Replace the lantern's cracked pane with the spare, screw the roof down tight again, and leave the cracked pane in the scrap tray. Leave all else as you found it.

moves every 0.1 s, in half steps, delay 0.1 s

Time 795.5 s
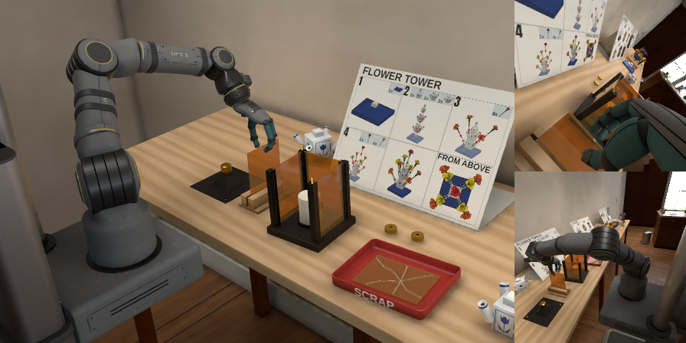C526 R488658603500600500572500431020t512523604i520555605m505555606e408590572

Rt500504500i500495500m500494500
Rt500504500i500495500m500494500
Rt500504500i500495500m500494500
Rt500504500i500494500m500494500
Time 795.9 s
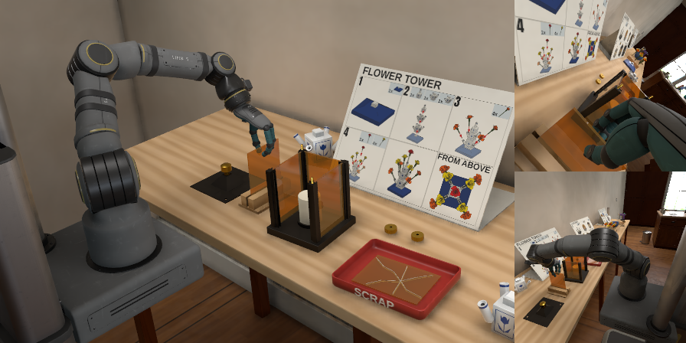C526 R488661603501600500572500431008t512528604i520549605m505548606e408591573

Rt500504500i500494500m500494499
Rt500505500i499495500
R502498500t500502499i499498499m500498499
R502496500t501507497i499497498m500497498
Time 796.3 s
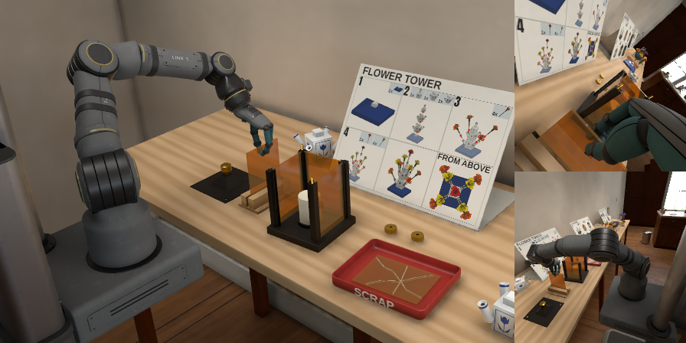C526 R488661603501600500572500431001t512530605i520544606m505544606e408591573

R502490500t501512495i498495497m499495497
R502480500t502514495i499497498m499495497
R502468500t502515495i499496498m499494498
R502456498
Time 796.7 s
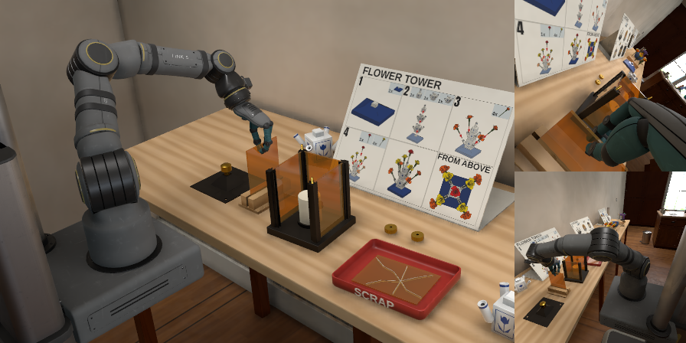C526 R488659603500600500572500431000t512530604i519542605m505543605e408591573

R502448498t502514496
R502448498i499496498
R502454498
R503466495
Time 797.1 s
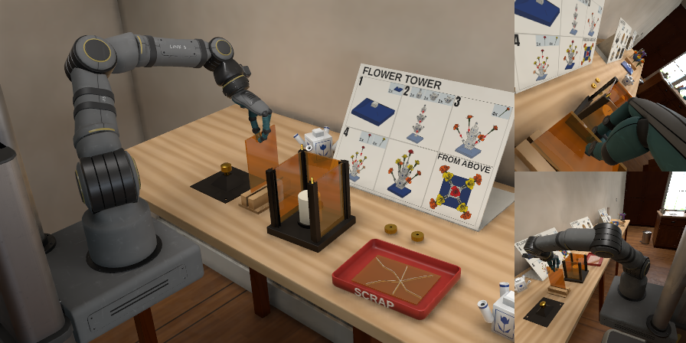C526 R488651603501600500572500431000t512530605i519542605m504542606e408588571

R502476498
hold
hold
hold
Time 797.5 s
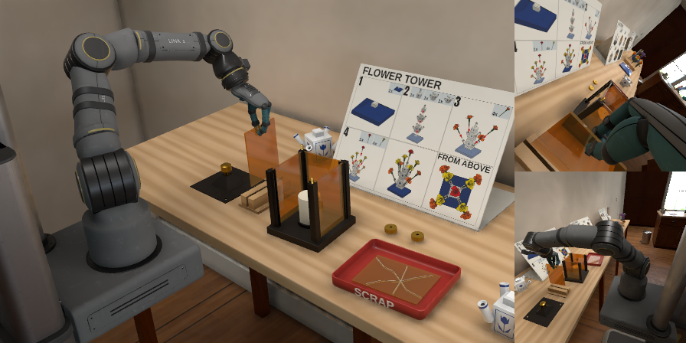C526 R488647603501600500572500431000t512530605i519542605m504542606e409587569

hold
R501484496500490500500
R503468495500480500500
R503450491500468500500
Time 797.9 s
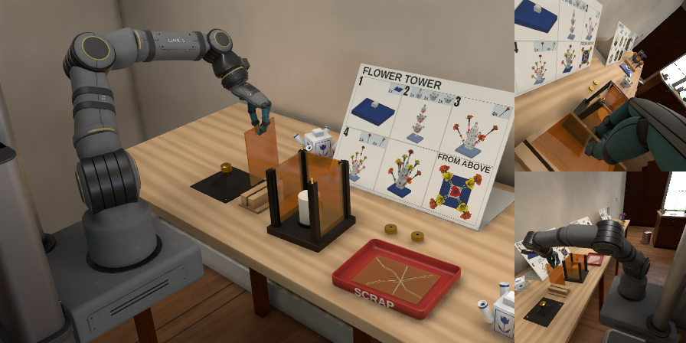C526 R488646603500600500574500433000t512530605i519542605m504542606e408586569

R504438489502460500500
R509432482502456500500t501514495i500497499
R512430478502454498500
R517434471502454498500
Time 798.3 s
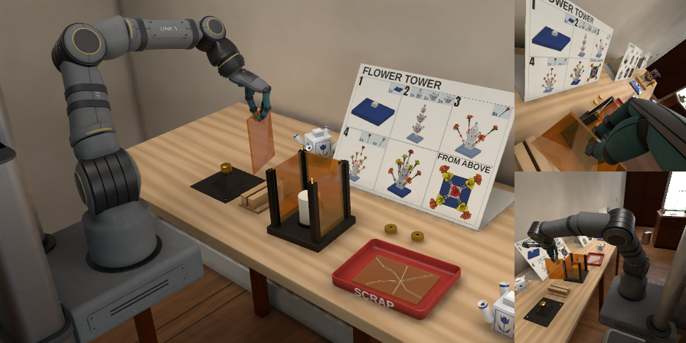C526 R489636601501600501587500451000t512530605i520542605m504542606e407579561

R516436465502454498500
R517440456502454500500e513452402
R518446450502454500500e515460400
R521456446502454502500
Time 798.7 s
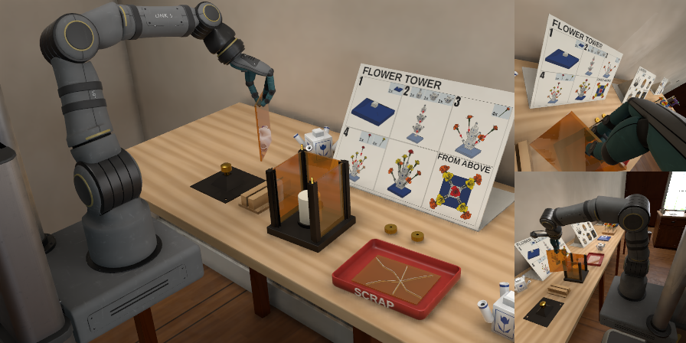C526 R492626595502600503597499476000t512530605i520542605m504542606e408571546

R522462441500454502500
R522466439500454502500
R521466437502454500500
R521466435504454499500
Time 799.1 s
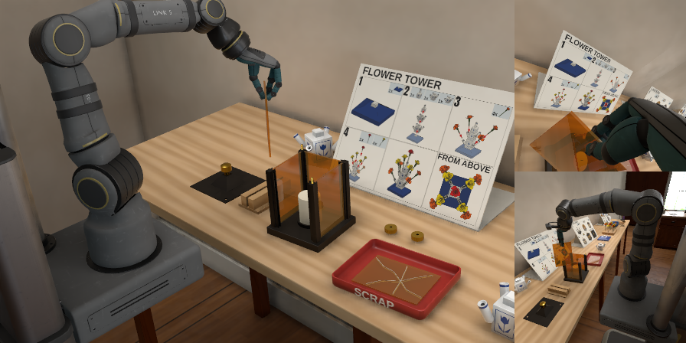C526 R495619585500600504600500503000t512530605i520542605m504543606e408567534

R523470433504454499500e481500475
R525474433502454502500e491500483
R527478432502454502500e498500500
R527480434500452502500e506500513
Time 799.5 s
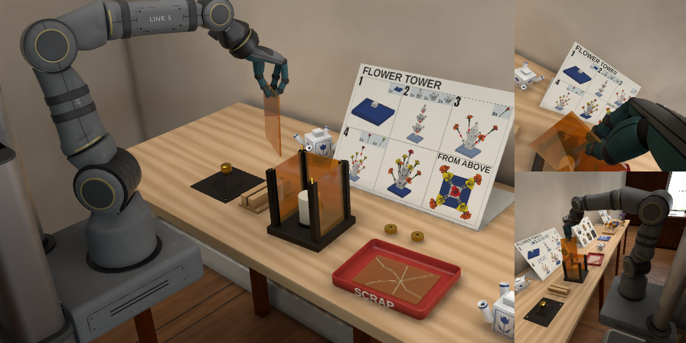C526 R498615575498600506596500529000t512530605i520542606m504543606e404567529

R527480432502452500500e514500520
R529482432502452500500e527496516
R531486432502452500500e541494505
R529498434502454502500e552492495
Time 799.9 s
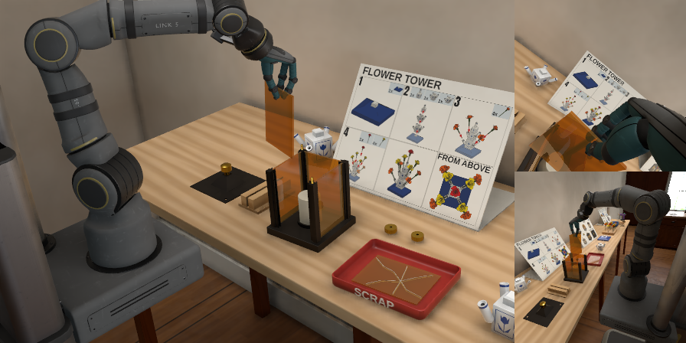C526 R503612563496600506585500553000t512530605i520542606m504543606e406567531

R526510441502456502500e552492487
R517524458502466502500e543494488
R510532478500476500500e529496493
R505526491e516498497
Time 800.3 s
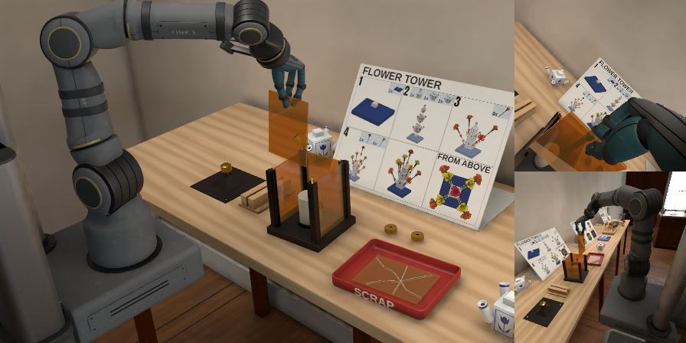C526 R506614554494600507570499571000t512530605i520542606m504543606e414565530

R502516498500494500500e508500501
R502504500
hold
hold
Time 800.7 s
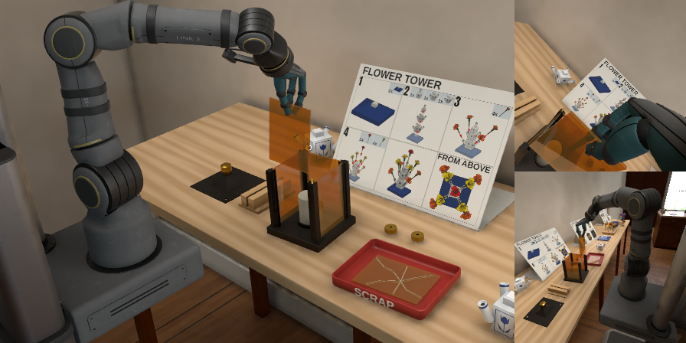C526 R507616554494600506567499574000t512530605i520542606m504543606e416565530

hold
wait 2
R500500502
hold
hold
